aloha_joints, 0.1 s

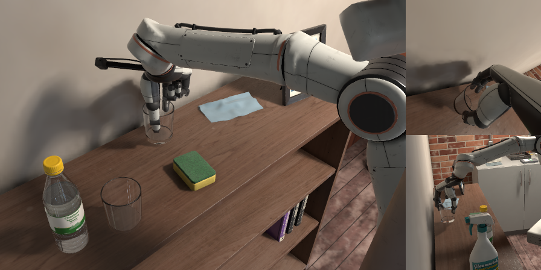R joints -57 19 82 -56 74 51, 501 492 1030, 0 0 -100, 100 -3 0, 68, tips 22 22 177, 34 112 178, 9 111 178, -14 58 83, -30 58 75. Torso joints 423. Camera -340 378 1631, 79 0 -62, 3 -100 3
[-0.997, 0.334, 1.435, -0.981, 1.283, 0.889, 0.50, 0.022, 0.022, 0.177, 0.034, 0.112, 0.178, 0.009, 0.111, 0.178, -0.014, 0.058, 0.083, -0.030, 0.058, 0.075, 0.423]

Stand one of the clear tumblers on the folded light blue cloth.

[-0.952, 0.310, 1.423, -0.960, 1.287, 0.824, 0.39, 0.022, 0.043, 0.173, 0.033, 0.102, 0.177, 0.009, 0.098, 0.176, -0.015, 0.059, 0.080, -0.030, 0.059, 0.073, 0.423]
